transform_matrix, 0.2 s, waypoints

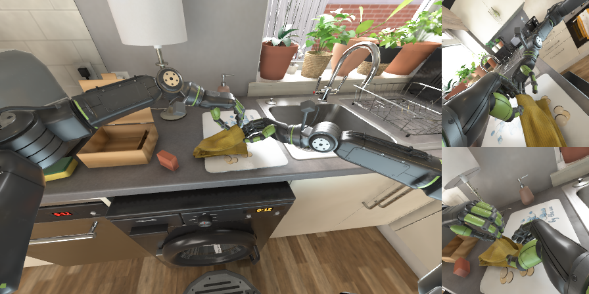R 500 -139 77, 7 90 -42, 100 -8 0, 36, tips 15 21 124, 21 72 126, 4 73 125, -12 73 122, -28 75 109. L 513 -94 114, 5 -41 -91, -1 91 -42, 25, tips 15 -27 124, 21 -67 125, 4 -67 125, -12 -67 122, -27 -70 109. Base. Head -6 42. Camera 106 -10 386, 74 -8 -67, -11 -99 0
right matrix: 0.030 0.997 0.073 0.500 0.419 -0.079 0.905 -0.139 0.908 0.003 -0.420 0.077; gripper: 0.036; thumb: 0.015 0.021 0.124; index: 0.021 0.072 0.126; middle: 0.004 0.073 0.125; ring: -0.012 0.073 0.122; little: -0.028 0.075 0.109
left matrix: -0.999 -0.008 0.054 0.513 -0.030 0.910 -0.415 -0.094 -0.046 -0.416 -0.908 0.114; gripper: 0.025; thumb: 0.015 -0.027 0.124; index: 0.021 -0.067 0.125; middle: 0.004 -0.067 0.125; ring: -0.012 -0.067 0.122; little: -0.027 -0.070 0.109
base: 0.000 0.000 0.000
head: -0.107 0.731

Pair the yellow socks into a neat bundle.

right matrix: 0.032 0.997 0.076 0.503 0.420 -0.082 0.904 -0.127 0.907 0.003 -0.421 0.076; gripper: 0.037; thumb: 0.015 0.022 0.124; index: 0.021 0.073 0.126; ring: -0.012 0.074 0.122
left matrix: -0.998 -0.008 0.054 0.513 -0.030 0.910 -0.414 -0.094 -0.046 -0.415 -0.908 0.114; gripper: 0.026; little: -0.027 -0.069 0.109
base: 0.000 0.000 -0.001
